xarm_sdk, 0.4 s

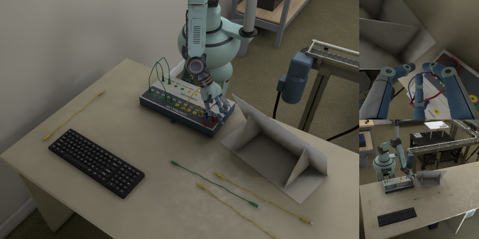R 364 318 116, -3 52 -85, 4 -85 -53, 19, tips 0 -18 147, 15 8 146, -15 9 147. Base. Camera 1336 759 1147, -58 -39 -71, -56 83 0
arm.set_servo_cartesian([364.3, 318.3, 116.0, -148.3, 0.4, 2.9])
arm.set_gripper_position(113)
arm.move_thumb(0.0, -17.6, 146.6)
arm.move_index(15.0, 7.9, 146.2)
arm.move_middle(-15.3, 9.0, 146.7)
base.move(0.0, 0.0, 0.0)

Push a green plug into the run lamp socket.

arm.set_servo_cartesian([363.8, 319.4, 74.8, -148.2, 0.3, 3.3])
arm.set_gripper_position(120)
arm.move_thumb(0.0, -17.9, 146.8)
arm.move_index(15.9, 9.7, 147.1)
arm.move_middle(-15.1, 8.4, 147.1)
base.move(0.0, -0.1, 0.0)
